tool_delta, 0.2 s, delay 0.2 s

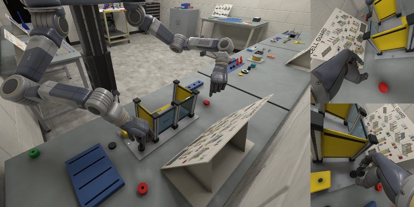R -62 484 372, -1 100 0, 100 1 5, 43, tips 15 18 124, 24 75 125, 6 75 125, -10 41 65, -21 39 59. L 300 434 638, 0 100 0, 34 0 94, 17, tips 15 -25 124, 15 -69 125, 6 -44 74, -10 -40 66, -21 -39 60. Base. Camera 568, 0 63 78, 100 0 0

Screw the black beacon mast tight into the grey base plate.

R500502499499499412501t500500500i500500500m500500500r500500500l501500501 L500500500500500500499t500500500i501500500m500500500r500500500l500500500 B500500500
